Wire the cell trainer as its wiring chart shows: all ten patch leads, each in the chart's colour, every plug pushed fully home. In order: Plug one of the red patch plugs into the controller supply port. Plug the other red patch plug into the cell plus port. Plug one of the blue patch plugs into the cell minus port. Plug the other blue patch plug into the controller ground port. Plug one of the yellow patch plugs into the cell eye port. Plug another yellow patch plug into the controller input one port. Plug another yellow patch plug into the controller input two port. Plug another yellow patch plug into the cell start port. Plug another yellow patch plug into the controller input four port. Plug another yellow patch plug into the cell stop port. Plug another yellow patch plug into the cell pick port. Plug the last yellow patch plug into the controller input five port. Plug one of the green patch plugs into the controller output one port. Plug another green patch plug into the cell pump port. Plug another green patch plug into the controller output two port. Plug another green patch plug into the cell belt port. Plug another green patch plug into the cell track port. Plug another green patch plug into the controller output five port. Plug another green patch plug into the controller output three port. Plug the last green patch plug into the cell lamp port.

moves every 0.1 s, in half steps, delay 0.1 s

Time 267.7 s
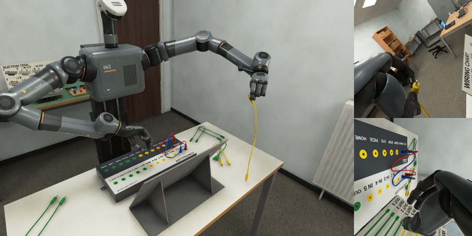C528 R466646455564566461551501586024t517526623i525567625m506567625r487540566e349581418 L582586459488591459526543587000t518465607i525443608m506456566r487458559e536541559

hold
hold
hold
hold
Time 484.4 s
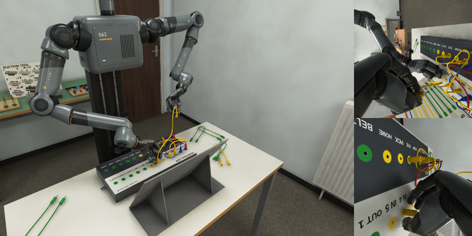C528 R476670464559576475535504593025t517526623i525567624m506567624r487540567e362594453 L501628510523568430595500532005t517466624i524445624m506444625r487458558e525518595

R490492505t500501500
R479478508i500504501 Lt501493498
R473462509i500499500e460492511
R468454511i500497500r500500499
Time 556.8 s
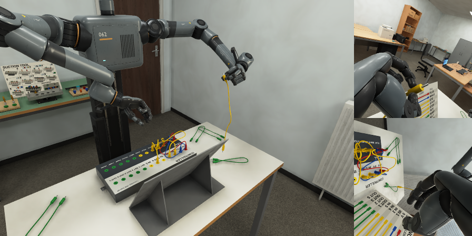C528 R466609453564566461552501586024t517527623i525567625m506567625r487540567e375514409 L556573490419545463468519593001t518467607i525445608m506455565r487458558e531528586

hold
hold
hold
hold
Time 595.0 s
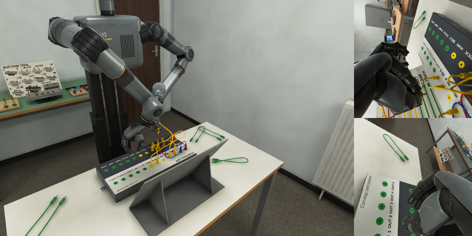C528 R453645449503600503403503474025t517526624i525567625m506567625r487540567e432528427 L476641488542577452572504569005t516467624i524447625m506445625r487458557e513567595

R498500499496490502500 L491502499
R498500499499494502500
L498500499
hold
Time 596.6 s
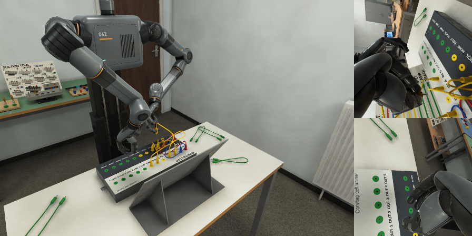C528 R449645447525596515404523513025t517526624i525567625m506567625r487540567e414525415 L474641488544577454570504572005t516467624i524447625m506445625r487458557e511569594

R493500496513530487500
R492500498513532490500e453502485
R492502498515532491500
R495502497515532491500
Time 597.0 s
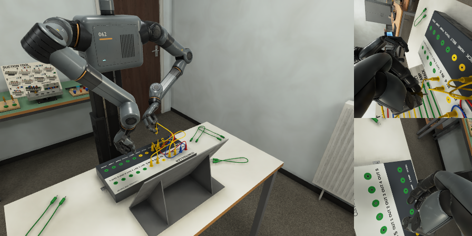C528 R448645446538591517412530538025t517526624i525567625m506567625r487540567e403525411 L474641488544577454570504572005t516467624i524447625m506445625r487458557e511569594

R494502499514532492500
R494500499514532492500e459508494
R497500498516532493500
R497500501516532493500
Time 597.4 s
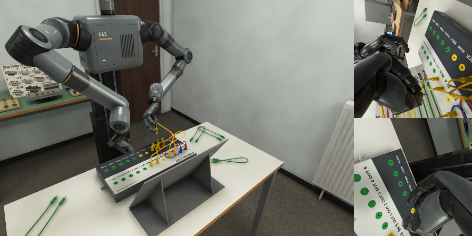C528 R447645446547587516426529561025t517526624i525567625m506567625r487540567e393527409 L474641488544577454570504572005t516467624i524447625m506445625r487458557e511569594

R497502501514532492500
R494502501514532492500
R494500501516532493500e460512501
R496500502516532493500
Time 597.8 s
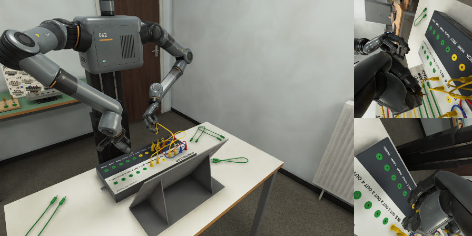C528 R447645445554583513443526578025t517526624i525567625m506567625r487540567e383530408 L474641488544577454570504572005t516467624i524447625m506445625r487458557e512570594

R499502502514532492500
R498502503516532493500
R499500502518532494500
R497502501518532494500e448532512
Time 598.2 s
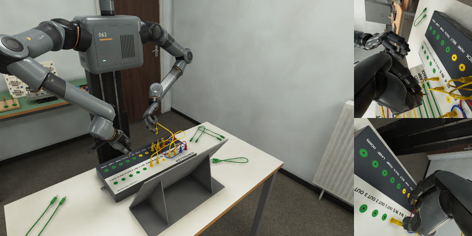C528 R447645446562578507468517593025t517526624i525567625m506567625r487540567e374534409 L474641488544577454570504572005t516467624i524447625m506445625r487458557e511569594

R499502502518530494500e443536517
R500500504518530494500
R501500503516532493500e449532522 L497500501
R501500503516532493500e447536526 L491502499
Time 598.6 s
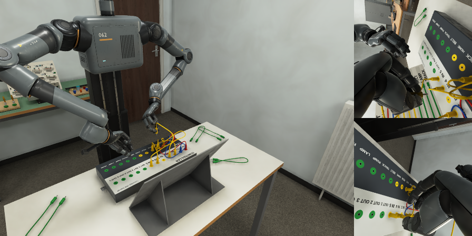C528 R447645446565576502491504600025t517526624i525567625m506567625r487540567e363541412 L474641488544577454570504572005t516467624i524447625m506445625r487458557e512569594

R499500502518530494500 L483504497
R501502503518530494500e453536530 L474506493
R501502503518532494500 L470510491
R500502504518532494500e455536536 L468512495
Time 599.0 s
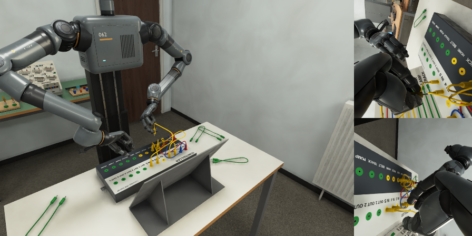C528 R447645446568573496515492599025t517526624i525567625m506567625r487540567e353548418 L470642487544577454570504572005t516467624i524447625m506445625r487458557e510572593

R501500506518532494500 L467516496
R502500508517530492500e456538541 L470520496501500498500
R504500505517530492500e455542550 L474524496
R502500504518530490500 L480528497
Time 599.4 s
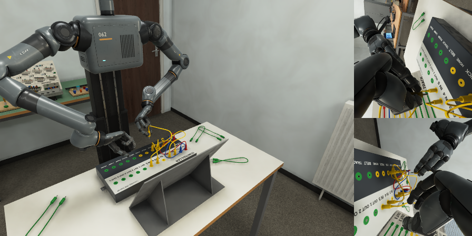C528 R447645447569571489537478590025t517526624i525567625m506567625r487540567e344555425 L464646486544577454569503572004t516467624i524447625m506445625r487458557e506578591

R502500504518530490500e461544560 L487532499
R503500507518530490500 L491534499e489516491
R505500508518530490500e467546569 L494536499
R507502507518530490500 L498536499
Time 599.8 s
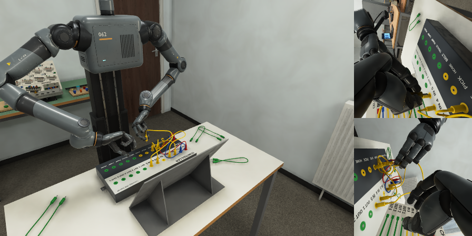C528 R448645447571569483554463576025t517526624i525567625m506567625r487540567e335564437 L460653485545577454569503572004t516467624i524447625m506445625r487458557e502582589

R506502506518530490500e474546580 L499536502
R506500506518530490500 L499536502
R506500506517530492500e483542588 L499534502
R506500506514528492500 L502530501
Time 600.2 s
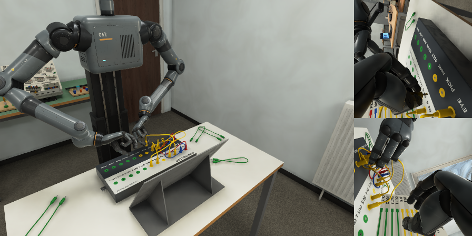C528 R449646448571566477566449556025t517526624i525567625m506567625r487540567e330574453 L460661485545577454569503572004t516467624i524447625m506445625r487458557e499585588

R506500506511524493500 L502526501
R505500503509518494500e501522559 L500518500
R503500502508512495500 L500512500
L500508500
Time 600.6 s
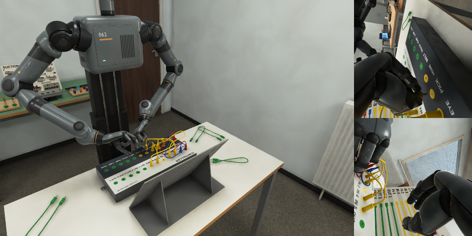C528 R450646449570565470571442538025t517526624i525567625m506567625r487540567e328580469 L460666486545577454569503572004t516467624i524447625m506445625r487458557e497587587

hold
hold
L500502500
hold
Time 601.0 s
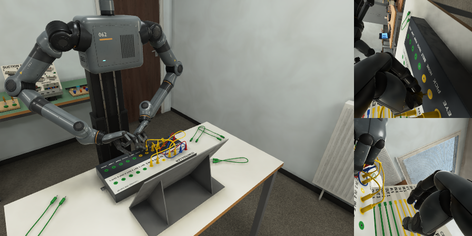C528 R450646449569565470572440535025t517526624i525567625m506567625r487540567e329581471 L460667486544577454570503572004t516467624i524447625m506445625r487458557e496587587

L502504501
hold
L500504500
L500504500
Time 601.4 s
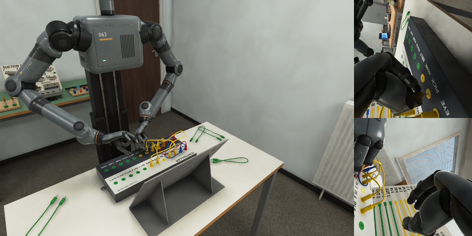C528 R450646449569565470572440535025t517526624i525567625m506567625r487540567e329581471 L460668486544577454570503572004t516467624i524447625m506445625r487458557e496587587

L500506500
L500506500
L500506500
L500506500
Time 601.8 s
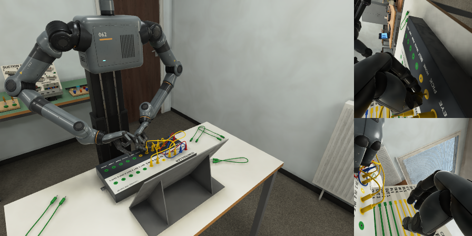C528 R450646449569565470572440535025t517526624i525567625m506567625r487540567e329581471 L460669486544577454570503572004t516467624i524447625m506445625r487458557e496587587

hold
hold
Lt502485496i499507498m500508496r500499500
Lt503478492i499511496m500511494
Lt504472489i499513494m500514492
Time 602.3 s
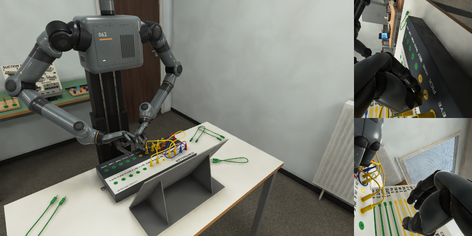C528 R450646449569565470572440536025t517526624i525567625m506567625r487540567e329581471 L460670486544577454569503572004t516467624i524447625m506445625r486458557e496588587

Li499513494
L503504499
L503508499
L501508498
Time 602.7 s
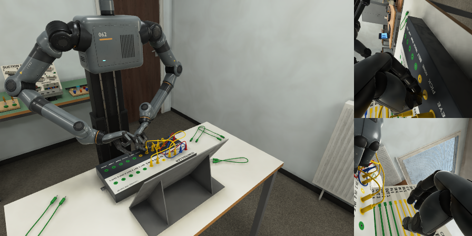C528 R450646449569565470572440536025t517526624i525567625m506567625r487540567e329581471 L460670486544577454570503572003t516466624i524448624m506445625r486457557e496588587

L501508498
L501508498
L503510499
L503510499
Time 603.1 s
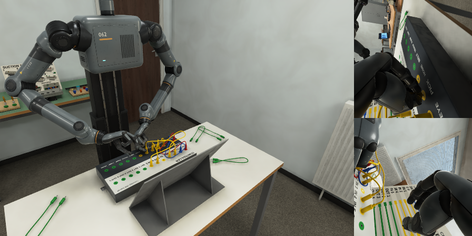C528 R450646450569565470572440536025t517526624i525567625m506567625r487540567e329581471 L460671486545577454569503572002t516466624i524449624m506445625r486457557e495588586

L503512499
L503514499
L503514499
L501512498
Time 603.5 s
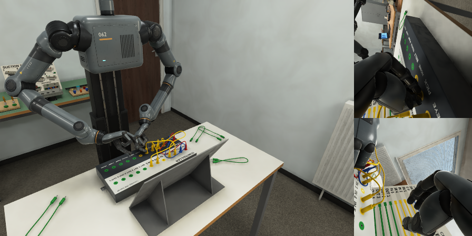C528 R450646450569565470572440536025t517526624i525567625m506567625r487540567e329581471 L460672486545577454569503572002t515466624i524449624m506445625r486457557e495588586

L503514499t506472489i499510496
R501502498 L503516499
Lt505472488i499511495m500513493
hold
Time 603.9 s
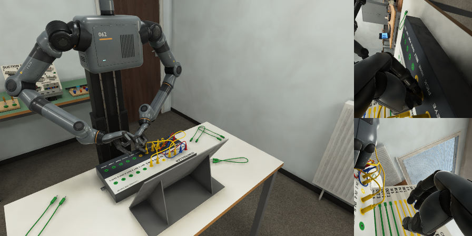C528 R450646450570565470572440536025t517526624i525567625m506567625r487540567e329581471 L460672486545576453569503572002t515466624i524450624m506445625r486457557e495588586

hold
L504512500
L504508500
L503504499
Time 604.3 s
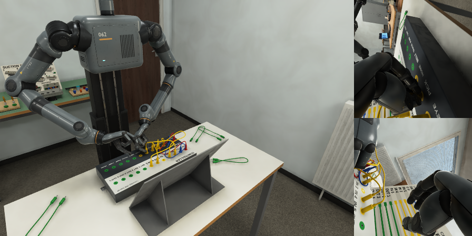C528 R450646450570565470572440536025t517526624i525567625m506567625r487540567e329581471 L460672486544577454569503572002t515466624i524450624m506445625r486457557e495588586

L503502499
hold
L501500498t503479493i499509496m500510495
Lt501493498i500503499m500504498
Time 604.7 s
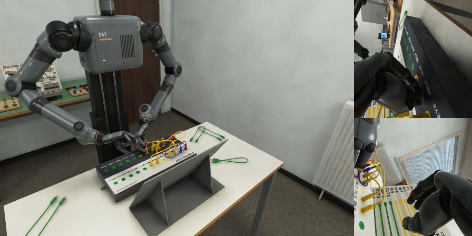C528 R450646449569565470572440535025t517526624i525567625m506567625r487540567e329581471 L460672486544577454570503572002t515466624i524450624m506445625r486457557e495588586

Lt500501500i500499500m500499500
Lt500501500i500499500m500499500
Lt500501500i500498500m500498500
Lt500501500i500497500m500498500
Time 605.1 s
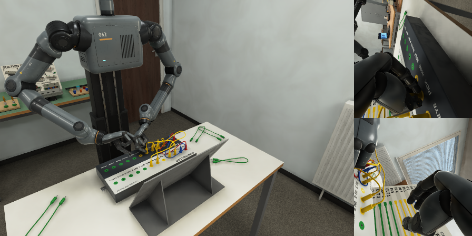C528 R450646449569565470572440535025t517526624i525567625m506567625r487540567e329581471 L460672486544577454570503572006t515469624i524449624m506443625r486457557e495588586

Lt500504499i501491500m500494499r500501501
Lt501509499i501485500m500490499r500501505
Lt501507500i501485501m500492500r500501505
Lt501502500i501489501r500501505
